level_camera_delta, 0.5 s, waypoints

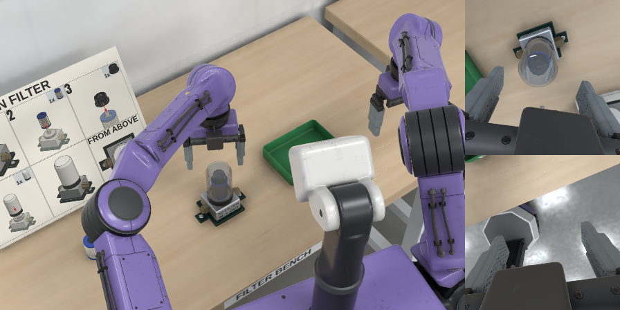R 311 1044 1005, 0 100 0, 92 0 40, 94. L -56 1138 987, 0 100 0, -99 0 -10, 94. Base. Camera 1300, -1 75 66, 100 2 0

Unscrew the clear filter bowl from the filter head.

R500500500 L507515504500564500500 B500500500
